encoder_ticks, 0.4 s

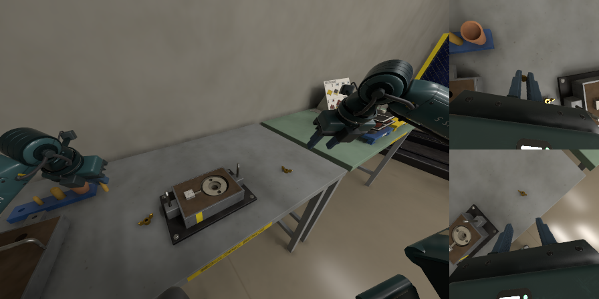R joints 86 87 -60 121 -97 95 49, 403 -413 242, 42 -12 -90, -29 -96 -1, 48. L joints 52 40 -33 104 -131 100 29, 551 250 138, 46 -5 -89, -12 -99 0, 12. Torso joints 380. Base. Camera 115 -25 478, 80 -24 -55, -28 -96 0
3024,3042,1367,3430,950,3131,2602,48,2638,2500,1672,3230,562,3185,2379,12,380,0,0,2048

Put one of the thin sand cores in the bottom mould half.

3023,3043,1366,3430,950,3130,2601,48,2685,2410,1571,3276,562,3201,2438,8,380,0,0,2048
